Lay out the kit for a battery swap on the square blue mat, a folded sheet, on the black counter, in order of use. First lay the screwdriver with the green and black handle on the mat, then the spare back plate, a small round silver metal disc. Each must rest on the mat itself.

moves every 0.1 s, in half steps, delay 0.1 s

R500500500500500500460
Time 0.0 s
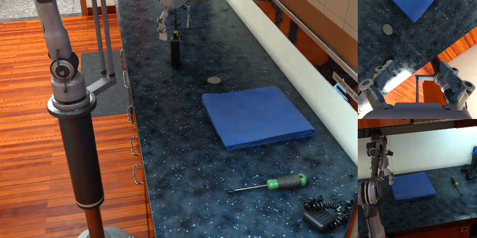C535 R492640566500600499443499418106

R506504487500498500460
R518510468501496497460
R529516447500494496466
R539520429500492493500
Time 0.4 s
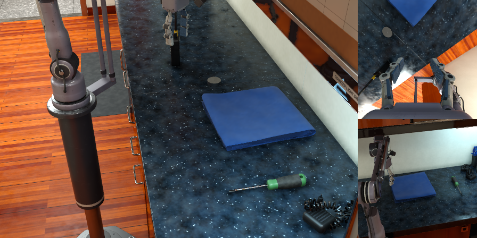C535 R495641562501600499445500416061

R546522418499490491500
R549524411499488491500
R551526410500486488500
R551526410499484487500
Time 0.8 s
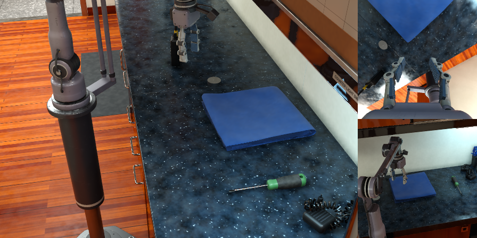C535 R506647541509600500454504411062

R551526410499482487500
R548526410496482486500
R548526410496482486500
R549526411498482485500
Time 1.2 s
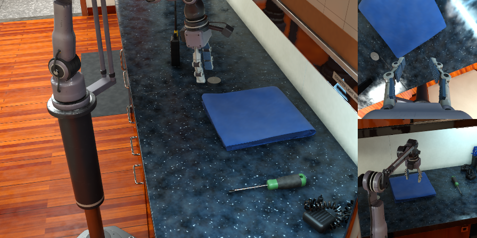C535 R516652523518598501466507406062

R551528410497482483500
R550526409495482484500
R548526410495482484500
R548526410495482484500
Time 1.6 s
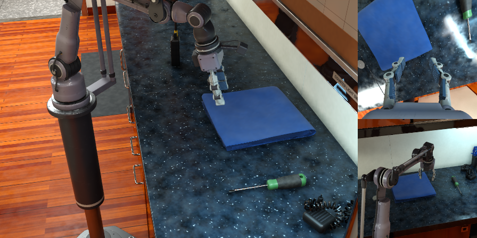C535 R528659500530595502482508402061

R548524410493484485500
R548524410493484485500
R550526409493484485500
R551526410493486485500
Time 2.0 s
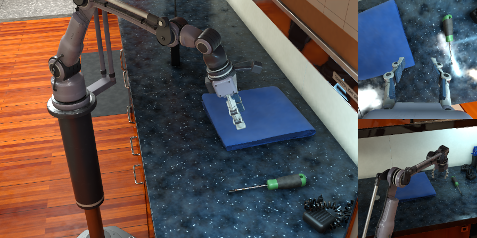C535 R539665480540592503496505400062

R551528410494488487500
R550532413495488489500
R551538422494490490500
R553544433495492491500
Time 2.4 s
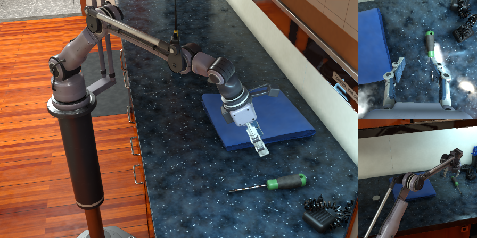C535 R550672461547588504506501400062

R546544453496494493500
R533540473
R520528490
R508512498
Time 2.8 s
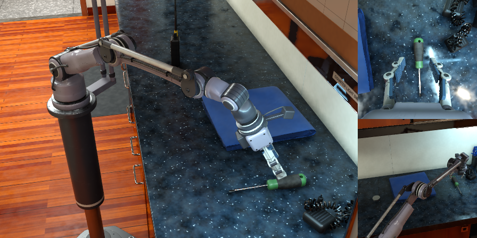C535 R557680454550587504508499400062

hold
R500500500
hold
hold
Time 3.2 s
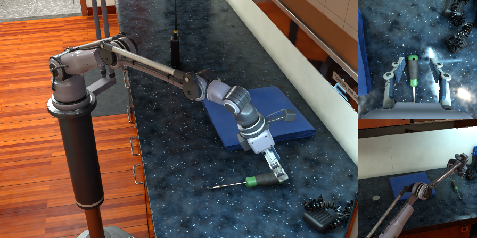C535 R558681454550587503508499400062

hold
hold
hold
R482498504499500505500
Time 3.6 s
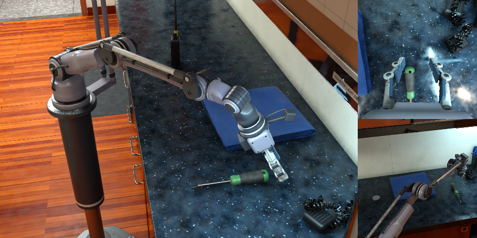C535 R558681454550587503508499400062

R461496510498500513500
R449496512499502522500
R445500513498504524500
R456524515498504520500
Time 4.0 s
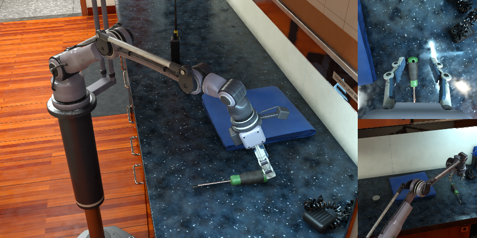C535 R547680456537593502507499400061

R473550514499502514500
R494552509
R507540503
R509530504
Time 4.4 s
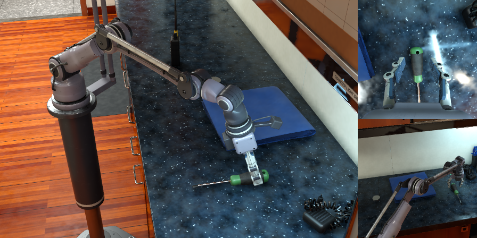C535 R545690458532595501506499400062

R505520501
hold
R502502499
hold
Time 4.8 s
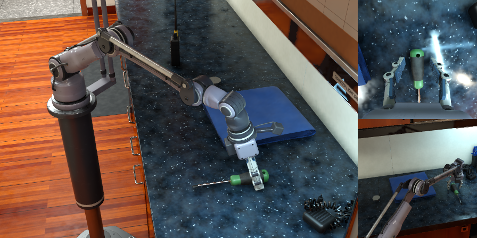C535 R546693458532595501506499400062

hold
R493478500
R486456499
R476440496500496500500
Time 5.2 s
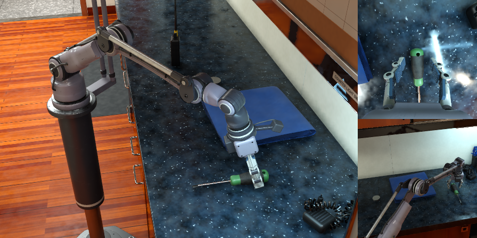C535 R544688458532595501506499400061

R472440496500494500500
R479486496500494500500
R495540499500494500500
R504554500
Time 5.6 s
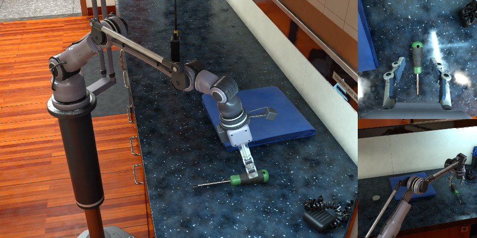C535 R540685458531595503511499401061

R510544501
R510530501
R507520500
R504510500
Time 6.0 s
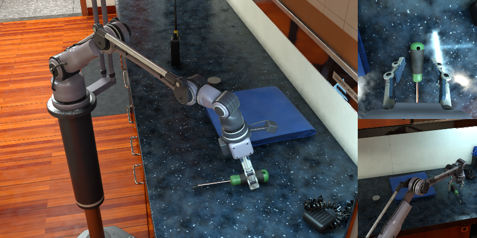C535 R542693458531595503511499401062

hold
R500500500
hold
R500500500500500500460
R500500500500500500460
R500500500500500500460
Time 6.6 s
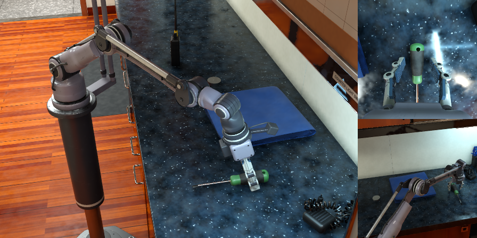C535 R542693458531595503511499401056

R500500500500500500460
R500500500500500500490
R500500500500500500490
R498498501500500500490
R496488500
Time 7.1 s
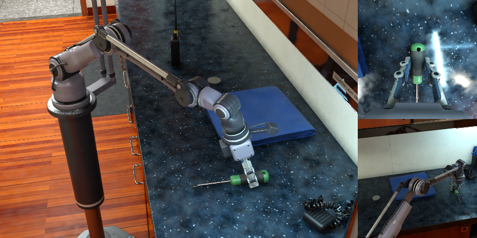C535 R542693458531595503511499401032

R493474500
R488458503
R485448507
R486448511
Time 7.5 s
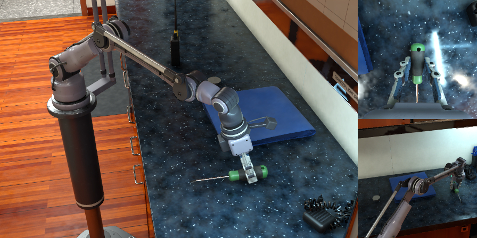C535 R540686459531595503511499401032

R489456516
R494474513
hold
R500498500
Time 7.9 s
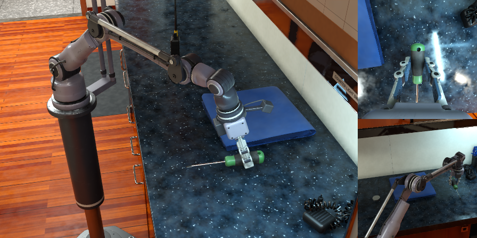C535 R538679461531595503511499401032

hold
R499500503501502502500
R500498519500512500500
R501494539498522501500
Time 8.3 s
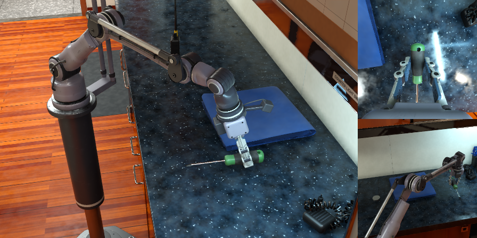C535 R538678463532595502507499400032

R501494556498534501500
R501492563500544500500
R501492563500550500500
R500492558501552502500
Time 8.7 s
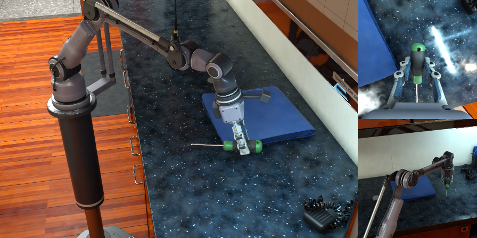C535 R538677474531595493481499402032

R499492557501554502500
R500492554500554500500
R500492554500554500500
R498492555501554502500
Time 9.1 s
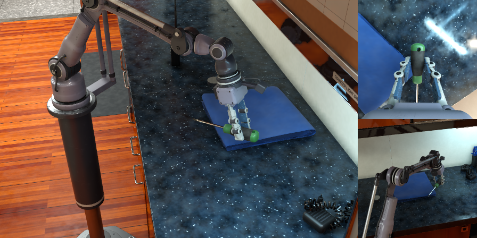C535 R539675488524595480439499421032

R499492557501554502500
R499494557500554500500
R500496561500554500500
R500500566502552499500
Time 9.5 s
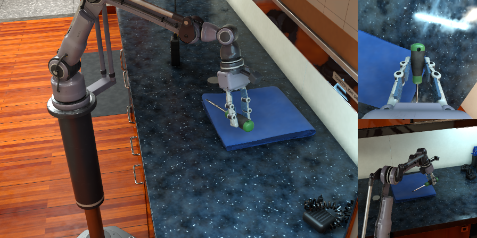C535 R539674499515595473415498448032

R501512570502548499500
R499526571500540500500
R499536552500524500500
R500540531
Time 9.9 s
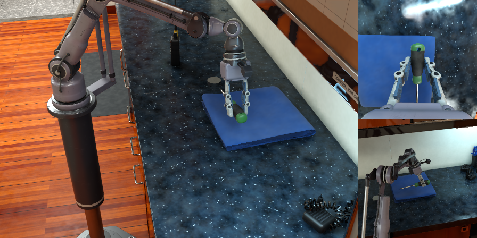C535 R539679515506595469402499479032

R501532513
R501520506
R499510503
hold
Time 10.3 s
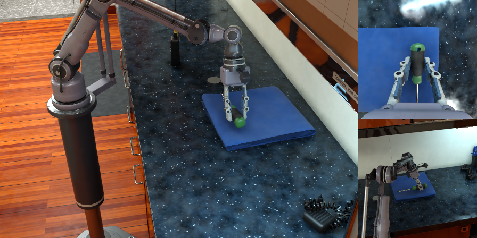C535 R539684517506595469402499479032

hold
R500502500501500502538
hold
hold
hold
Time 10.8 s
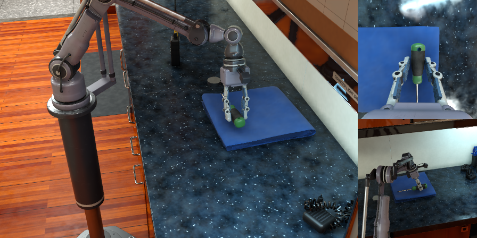C535 R539684517505595469402499479045

hold
hold
hold
hold
R498478508
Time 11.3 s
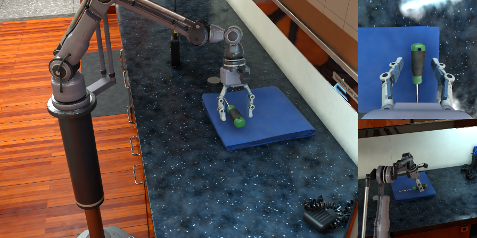C535 R539684517505595469402499479070

R495454522
R490442546501492502500
R486442565504480502500
R480458582505464504500
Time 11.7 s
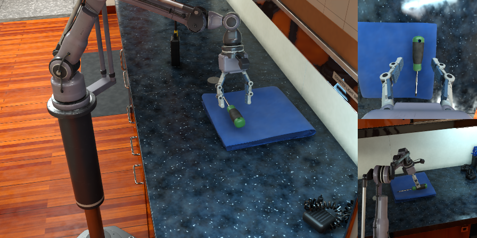C535 R537672526506596471404498472070

R479476588506452506500
R480490590507446507500
R481500584508444505500
R482506581507444503500
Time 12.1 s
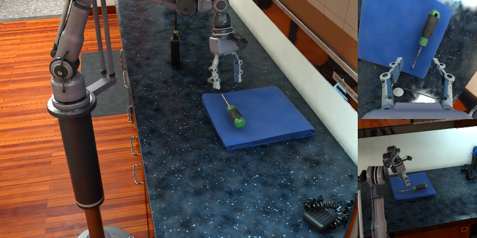C535 R532669546512597479422496437070

R480508582507444503500
R480508587505444501500
R479510592504448500500
R476512599502460499500
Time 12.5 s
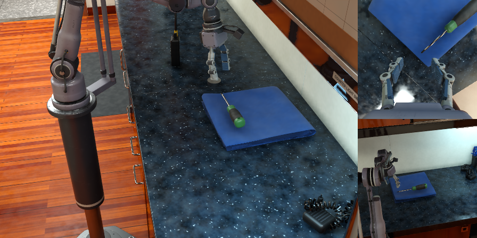C535 R528671565518598489455498411070

R476516603502474499500
R479524600503486501500
R483530588
R491536562500500500500
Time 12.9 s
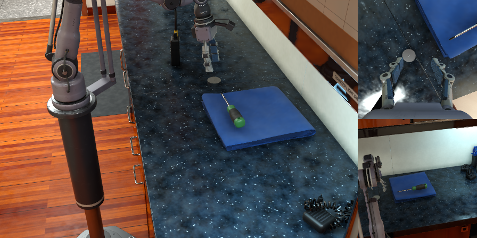C535 R524676584520598492467499406070

R499536533
R501524513
hold
hold
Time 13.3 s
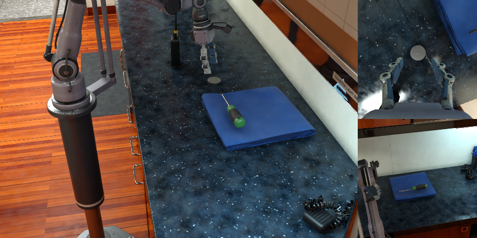C535 R523682591520598492467499406070

hold
R503520498
R507540496
R509546495
R509544495
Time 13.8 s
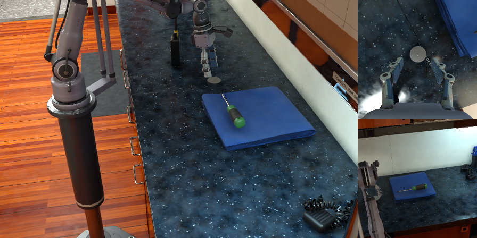C535 R524686591520598492467499406070

R507532496
R505520497
R502510499
hold
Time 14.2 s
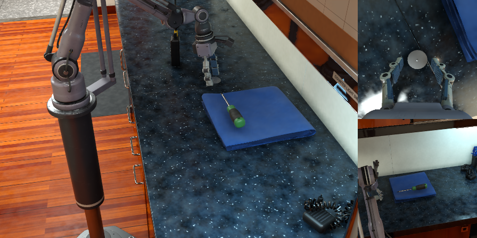C535 R526694590520598492467499406070

hold
R500500500500500500460
R500500500500500500460
R500500500500500500460
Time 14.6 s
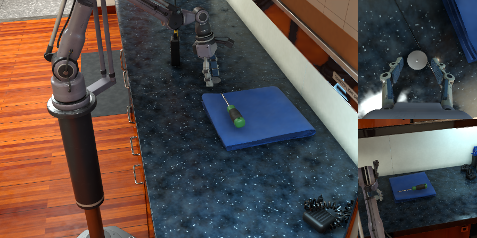C535 R525694590520598492467499406057

R500500500500500500460
R500498500500500500490
R498488501500500500490
R496476500500500500490
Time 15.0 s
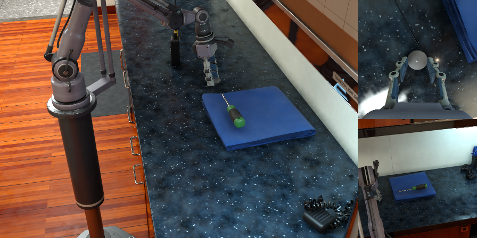C535 R525693590520598492467499406047

R493460500
R492448495
R495448489
R501458486
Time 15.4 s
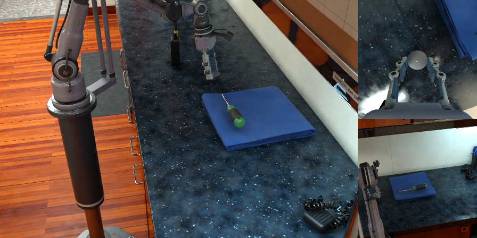C535 R524685589520598492467499406047

R502476492
R501492497
hold
hold
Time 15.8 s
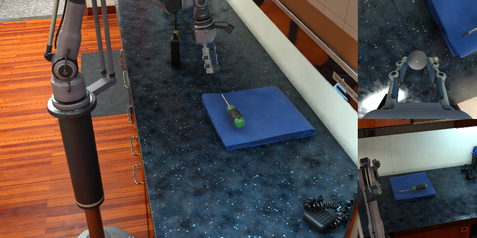C535 R524679587520598492467499406047

R511496484
R525492464500498500500
R536490443500494500500
R544488431500490500500
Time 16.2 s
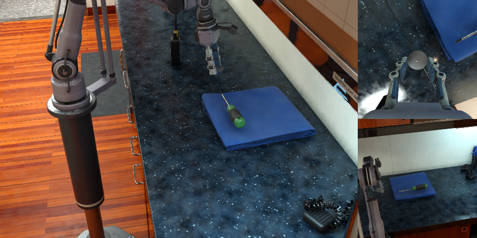C535 R529678580520598492469499405047

R550488420500488500500
R552488417500488500500
R551490415499488498500
R552496417499488498500
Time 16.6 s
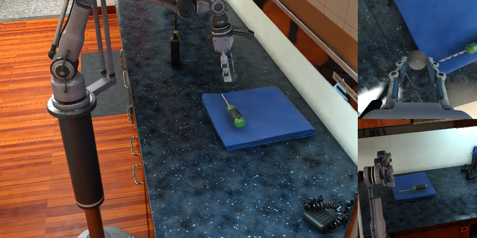C535 R540676562520598495478499402047

R546510422499490498500
R539524434500494500500
R527534456
R514536477
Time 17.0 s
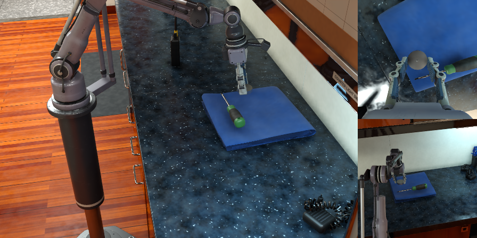C535 R548680548520598496483500401047

R504528491
R501520497
R500510500
hold
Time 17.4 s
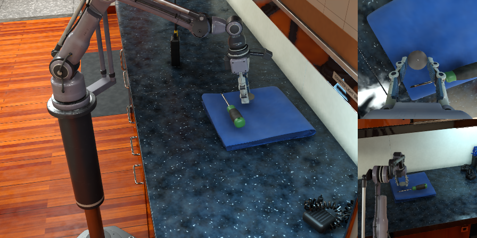C535 R549685546520598496483499401047

hold
R500502500500498500540
R500502500500498500540
R500502500500500500540
R500500500500500500540
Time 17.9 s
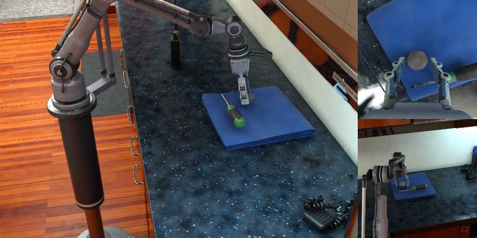C535 R549685546521598496484499401084

R500500500500500500522
hold
hold
hold
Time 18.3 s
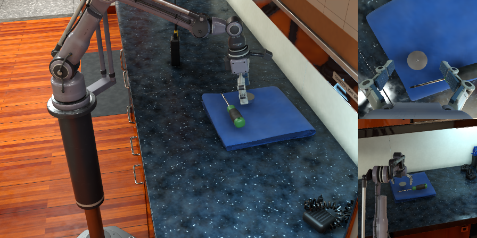C535 R549685546521598496484499401106

R498490501
R495474503
R488456503
R479442504
R468438505
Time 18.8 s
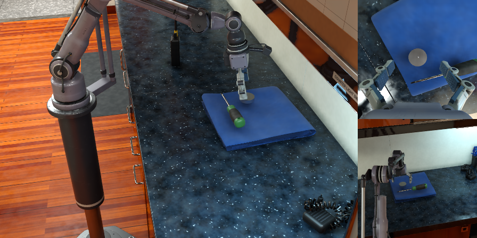C535 R547678547520598496484499401106

R458444504
R455454504
R462464502
R476478503
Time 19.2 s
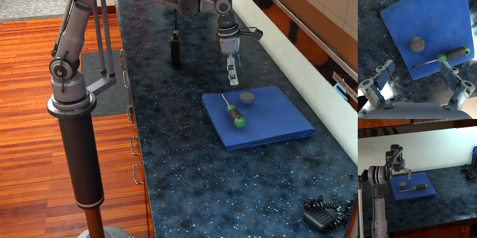C535 R538666548521598496484499401106

R489492502
hold
hold
hold
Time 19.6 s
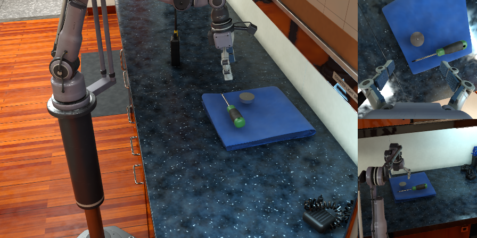C535 R536664548521598496484499401106

hold
hold
hold
hold
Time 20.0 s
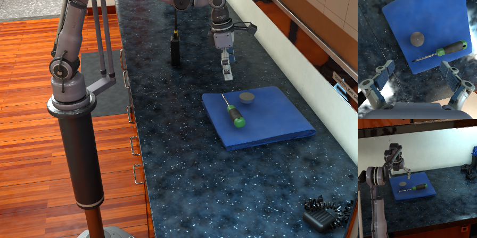C535 R536664548521598496484499401106

hold
hold
hold
hold
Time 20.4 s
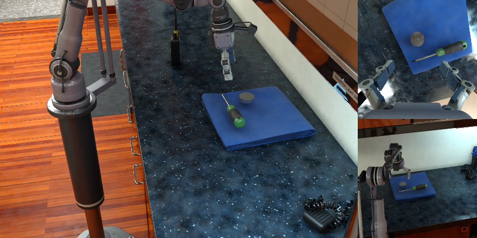C535 R536664548521598496484499401106

done
